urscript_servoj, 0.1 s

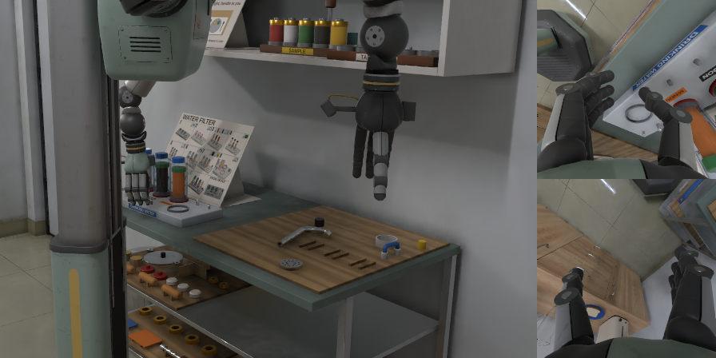R joints 116 53 -126 115 -70 7 59, 467 -300 363, 0 0 -100, 0 100 0, 126, tips 0 -75 145, 23 74 147, 0 74 147, -23 74 147. L joints -48 78 -79 86 44 -5 -12, -134 566 75, 11 2 -99, 9 100 3, 36, tips 0 27 145, 23 -26 146, 0 -26 147, -23 -26 146. Torso joints 947. Base. Camera 333 -1366 614, -4 97 -23, 100 5 2
servoj([2.0241, 0.9248, -2.2078, 2.0150, -1.2209, 0.1293, 1.0271]) # right
rq_move(0) # right
set_thumb([0.000, -0.075, 0.145]) # right
set_index([0.023, 0.074, 0.147]) # right
set_middle([0.000, 0.074, 0.147]) # right
set_ring([-0.023, 0.074, 0.147]) # right
servoj([-0.8357, 1.3649, -1.3753, 1.4954, 0.7598, -0.0894, -0.2085]) # left
rq_move(183) # left
set_thumb([0.000, 0.027, 0.145]) # left
set_index([0.023, -0.026, 0.146]) # left
set_middle([0.000, -0.026, 0.147]) # left
set_ring([-0.023, -0.026, 0.146]) # left
set_torso([0.947])
set_base([0.000, 0.000, 0.0000])

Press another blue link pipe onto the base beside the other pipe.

servoj([2.0234, 0.9241, -2.2079, 2.0127, -1.2202, 0.1301, 1.0258]) # right
servoj([-0.7875, 1.3612, -1.3130, 1.6843, 0.6927, -0.2947, -0.1037]) # left
rq_move(184) # left
set_base([0.000, 0.000, 0.0002])
